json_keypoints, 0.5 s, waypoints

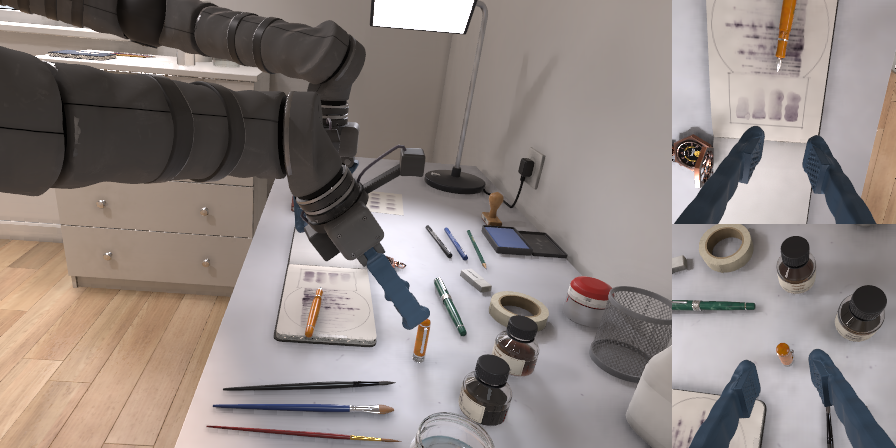R 767 5 95, 59 13 -80, 21 -98 0, 45. L 666 213 101, 0 1 -100, -99 14 0, 36. Camera 636 -484 400, 8 92 -39, 100 -5 8
{"right": {"points": [696.3, -10.5, 191.0, 760.3, 36.1, 95.3, 773.6, -27.0, 95.2]}, "left": {"points": [666.6, 212.4, 221.4, 638.9, 217.1, 101.5, 694.0, 209.3, 101.4]}}

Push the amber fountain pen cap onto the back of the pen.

{"right": {"points": [703.3, -8.5, 179.8, 766.6, 37.8, 83.4, 779.6, -25.4, 83.1]}, "left": {"points": [665.6, 212.5, 221.7, 638.3, 217.2, 101.7, 693.4, 209.3, 101.7]}}
